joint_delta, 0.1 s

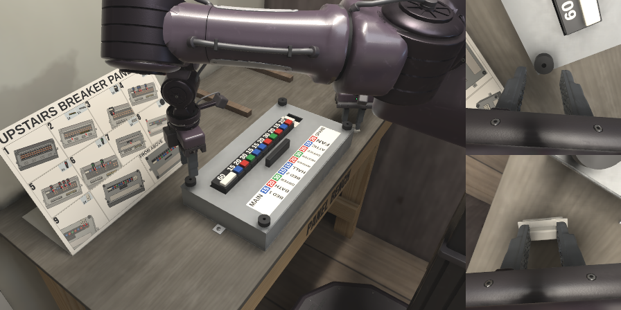R joints 65 73 -114 116 -47 -26 2, 282 -306 841, 0 0 -100, 84 55 0, 29. L joints 98 37 -125 98 -59 2 -148, 472 194 947, 0 0 -100, -88 47 0, 38. Torso joints 852. Base. Camera -24 693 1572, 45 -61 -65, -81 -59 -1

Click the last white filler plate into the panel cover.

R502503502504495501502471
